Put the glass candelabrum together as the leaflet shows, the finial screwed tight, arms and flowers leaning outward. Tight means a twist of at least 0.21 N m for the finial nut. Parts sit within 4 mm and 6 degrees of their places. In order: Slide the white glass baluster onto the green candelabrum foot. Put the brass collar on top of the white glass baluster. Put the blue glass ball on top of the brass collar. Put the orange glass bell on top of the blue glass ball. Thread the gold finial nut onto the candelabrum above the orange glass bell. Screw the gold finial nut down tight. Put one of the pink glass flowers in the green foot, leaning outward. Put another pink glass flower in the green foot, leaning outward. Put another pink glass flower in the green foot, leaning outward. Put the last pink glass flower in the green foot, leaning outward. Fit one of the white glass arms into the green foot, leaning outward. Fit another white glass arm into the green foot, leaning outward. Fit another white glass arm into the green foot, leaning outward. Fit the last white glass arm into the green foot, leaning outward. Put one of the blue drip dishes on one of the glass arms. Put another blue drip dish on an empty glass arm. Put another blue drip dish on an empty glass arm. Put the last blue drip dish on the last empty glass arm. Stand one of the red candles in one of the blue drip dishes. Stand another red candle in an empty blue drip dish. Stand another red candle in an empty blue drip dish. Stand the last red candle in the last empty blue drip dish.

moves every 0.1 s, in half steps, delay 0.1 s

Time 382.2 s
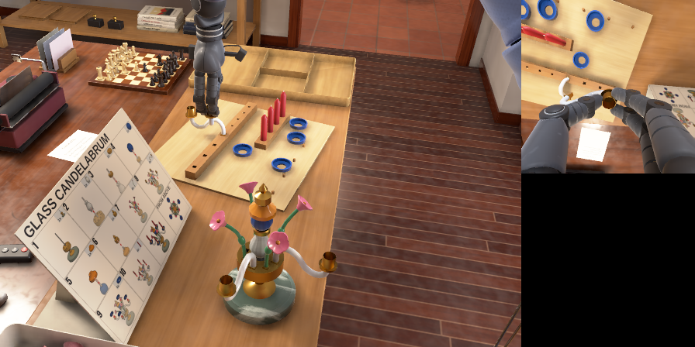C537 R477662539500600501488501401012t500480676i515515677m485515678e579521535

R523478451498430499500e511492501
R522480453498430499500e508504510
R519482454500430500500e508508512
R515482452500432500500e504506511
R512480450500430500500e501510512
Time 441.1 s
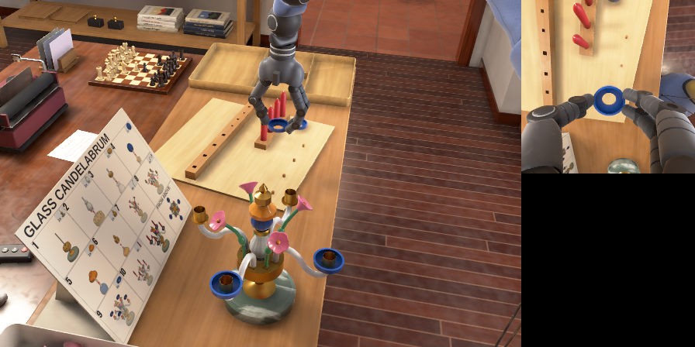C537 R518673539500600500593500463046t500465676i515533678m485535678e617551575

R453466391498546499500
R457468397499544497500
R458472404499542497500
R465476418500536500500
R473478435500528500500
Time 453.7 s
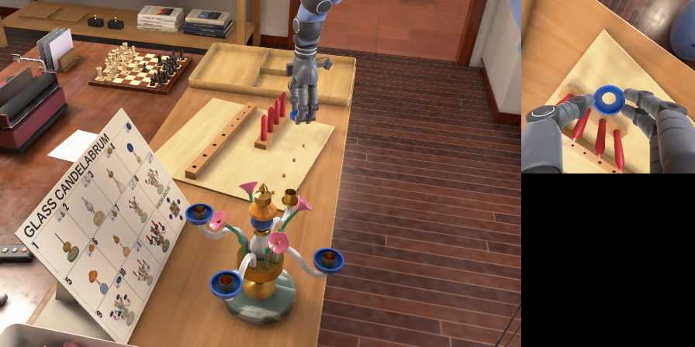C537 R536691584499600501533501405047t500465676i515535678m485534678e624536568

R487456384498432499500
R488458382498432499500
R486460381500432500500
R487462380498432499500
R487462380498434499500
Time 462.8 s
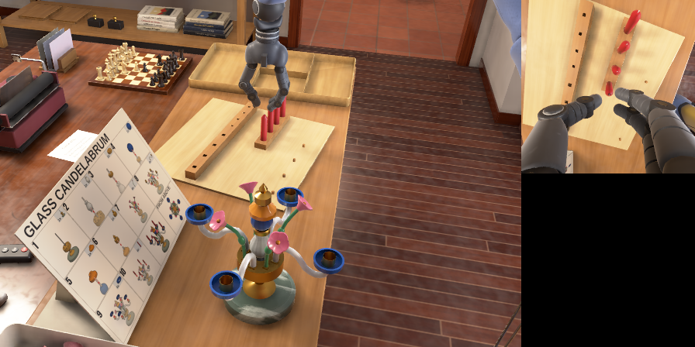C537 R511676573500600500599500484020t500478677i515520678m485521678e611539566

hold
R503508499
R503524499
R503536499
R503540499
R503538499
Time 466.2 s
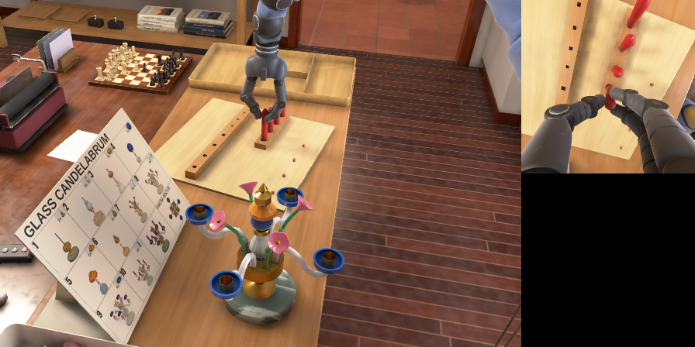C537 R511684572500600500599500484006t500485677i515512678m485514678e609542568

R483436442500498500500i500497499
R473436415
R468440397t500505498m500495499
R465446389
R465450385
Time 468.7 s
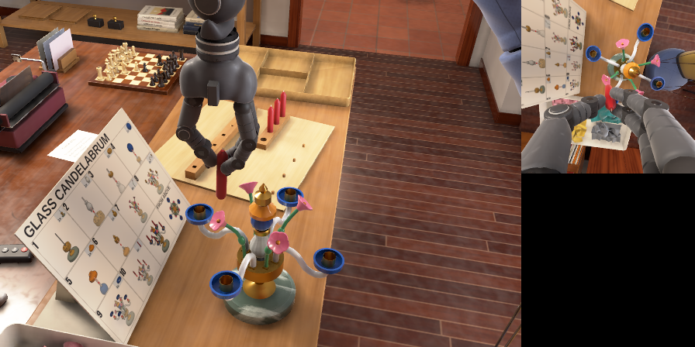C537 R490621421500600503599500489005t500485677i515512678m485513679e563511501

R507570428e431554477
R503578460e432568500
R502572486e440570516
R503556493e452560518
R504538495e472540509
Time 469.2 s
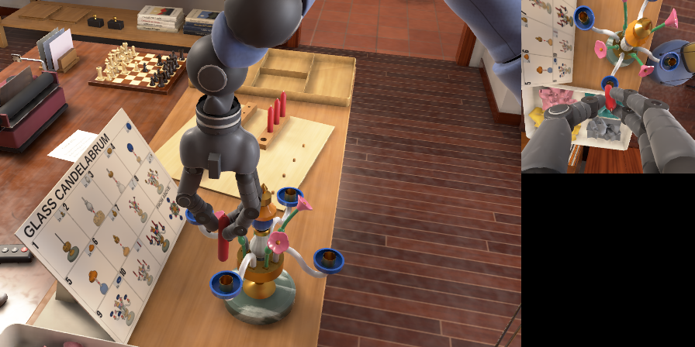C537 R491639404501600503599499489005t500485677i515512678m485513679e547523493

R505524498e486522502
Re492512503
R503500499
hold
hold
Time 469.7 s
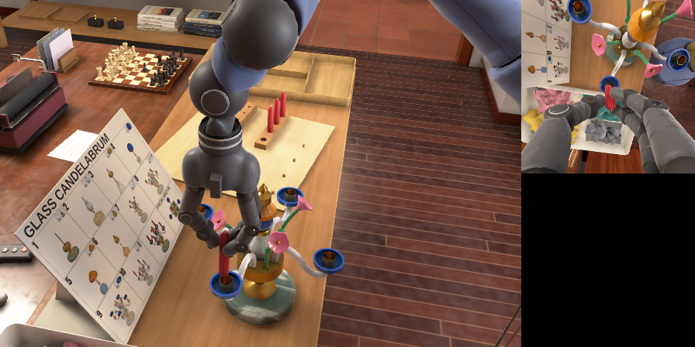C537 R491645403500600502599500489005t500485677i515512678m485513679e543528495

hold
hold
hold
R503498499499500497500i500498499m500494497
R502504501494500493500
R502508501495500491500
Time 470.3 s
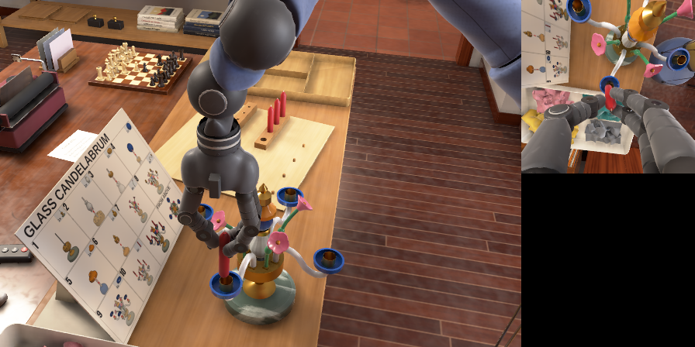C537 R491646403502600501599498489005t500485677i515512678m485513678e543528495

R504508502498500495500
R504506500
R504506500
R503508499
R503508499
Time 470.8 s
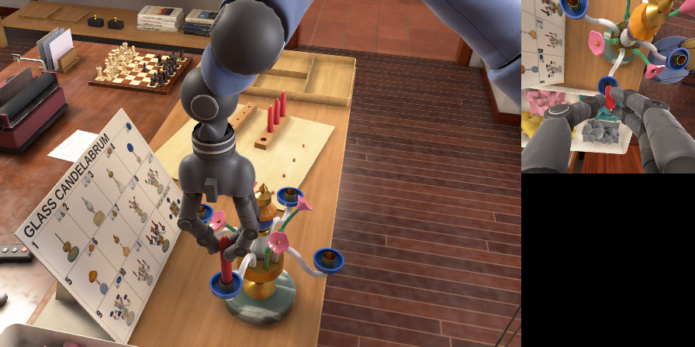C537 R491649403506600499599494489005t500485677i515512678m485513678e542530496

R503508499
R503508499
R503508499
R503506499
R504506500
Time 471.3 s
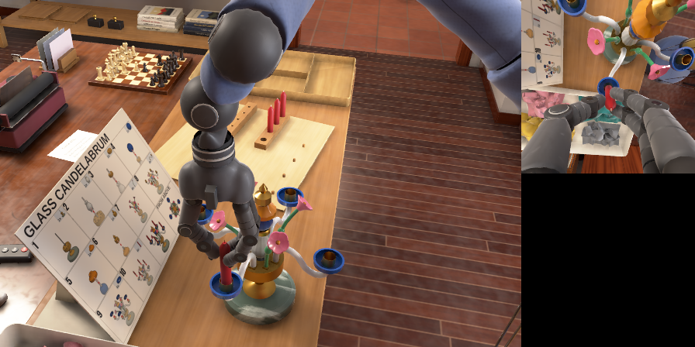C537 R491652403506600499599494489005t500485677i515512678m485513678e541532496

R504508500
R503506499
hold
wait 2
Rt500502499i500499500m500497499
Rt500501500i500499500m500499500
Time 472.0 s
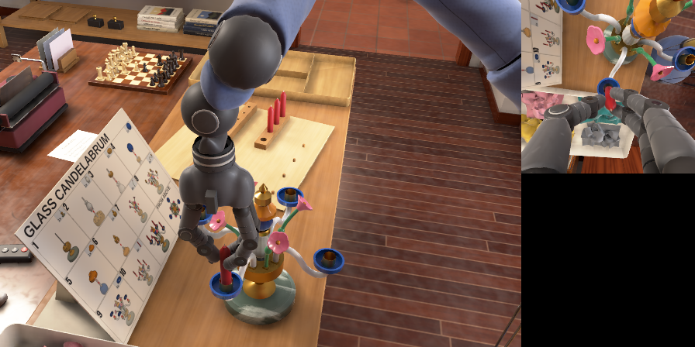C537 R491654403506600499599494489005t500485677i515512678m485513678e540533496

Rt500499500i500502500m500502500
Rt500497500i500503500m500503500
Rt500496500i500504500m500503500
hold
Rt500499500i500503500m500502500
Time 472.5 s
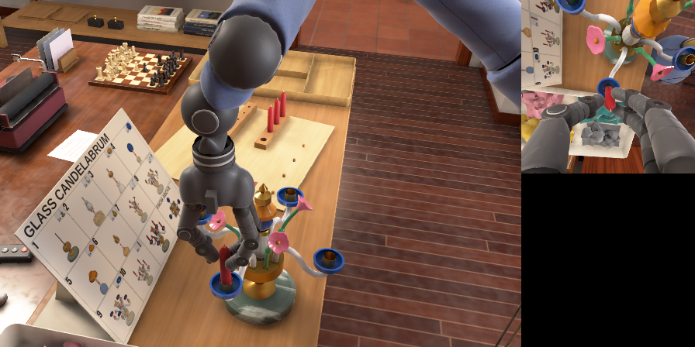C537 R491654403506600499599494489012t500482677i515515678m485516679e540533496

hold
R503494499t500497500i500504500m500503500
R502478501
R502460501
R501438503e514484504
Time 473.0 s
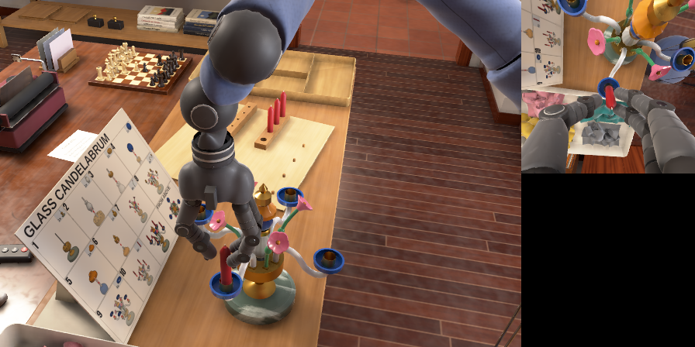C537 R491651404506600499599494489019t500478677i515520678m485520679e541532496

R499424511
R498438552
R498462596
R497490622501502503500e533522590
R497506626e530534593
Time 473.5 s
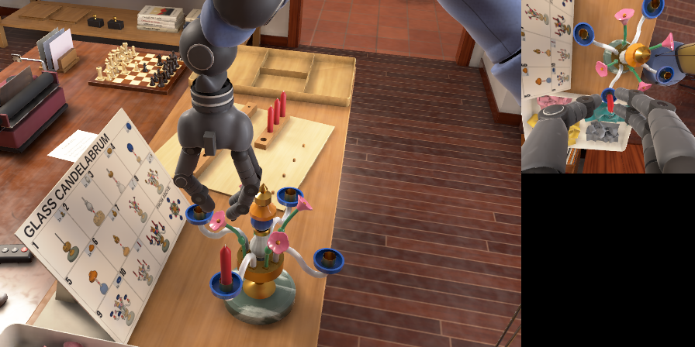C537 R490637419505600498599495489020t500478677i515520678m485520679e549527506

R497516626
R498520624
R502522624
R504522625504502502500e535550582
R506522626e537558583
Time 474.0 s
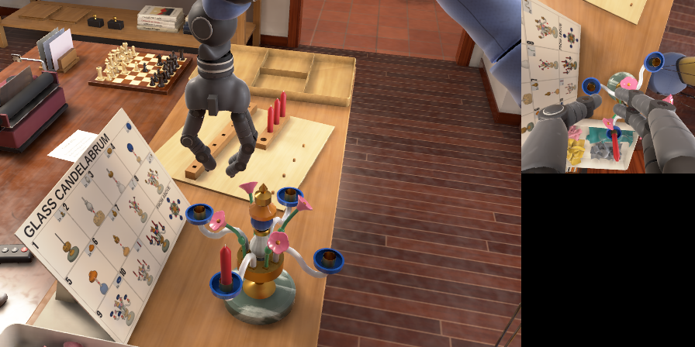C537 R488642454504600498599496488020t500478677i515520678m485520679e559537532

R506522626e538560579
R510520617504500502500e538554570
R512520607e542538557
R513518601e545520545
R516514595e547508537
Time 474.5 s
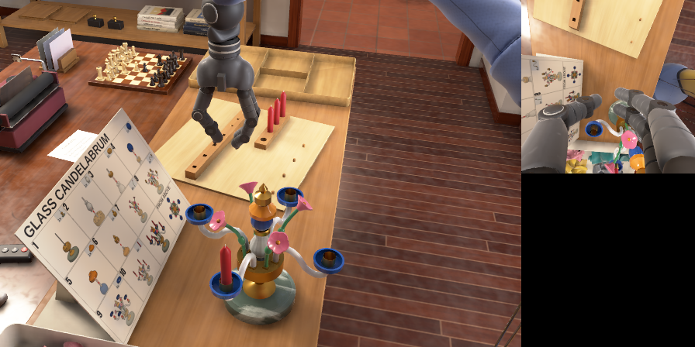C537 R490649487503600498599496488020t500478677i515520678m485520679e571552554

R517514593504502502500e553484524
R518516599e561454511
R522516605504500502500e564428494
R526516611504500502500e564428490
R531518620e561464506
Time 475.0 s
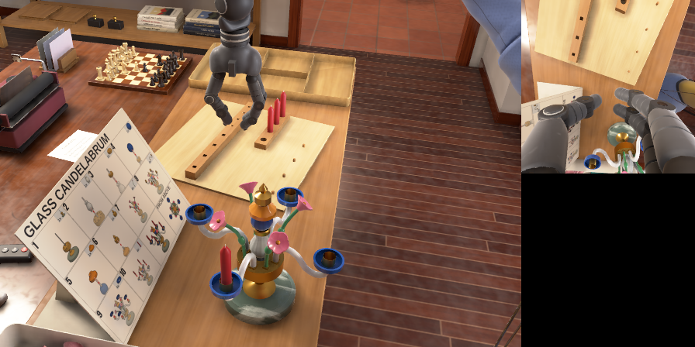C537 R494654515503600499599497487020t500478677i515520678m485520679e588544560

R534520623503502503500e557498524
R534522621e553508529
R540520620
R541520618
R542522614
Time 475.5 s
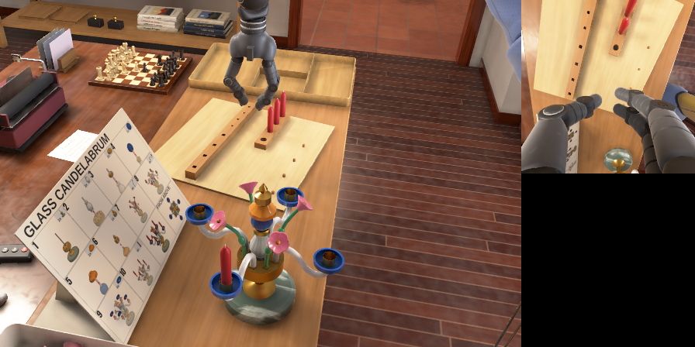C537 R503661549502600499599498486020t500478677i515520678m485520679e606540565

R541524611
R538526603504502502500
R533526590
R529528571
R522530552502500501500
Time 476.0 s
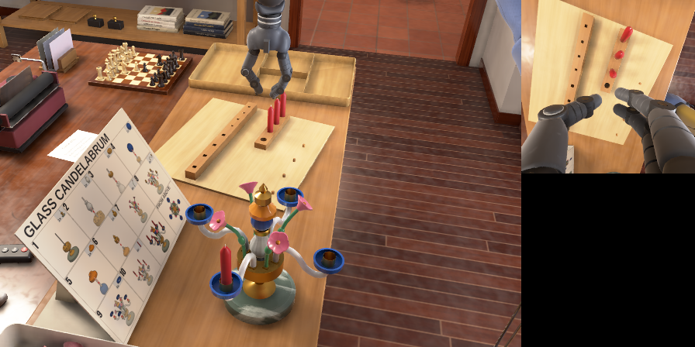C537 R513669578501600500599499485020t500478677i515520678m485520679e616540569

R514528533
R507520514
R503510503
R503502499
hold
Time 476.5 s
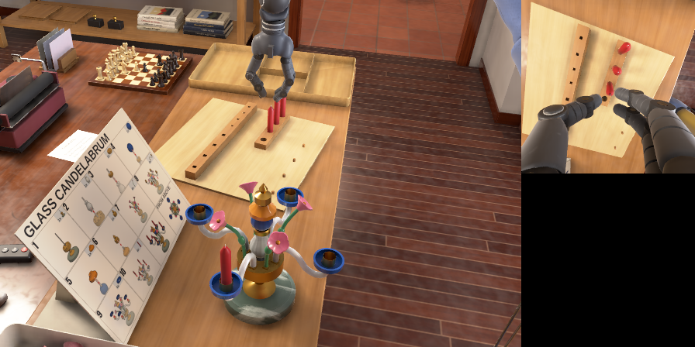C537 R515675584501600500599499485020t500478677i515520678m485520679e616543570

hold
hold
R504510500
R505526498
R503540497
R503544499
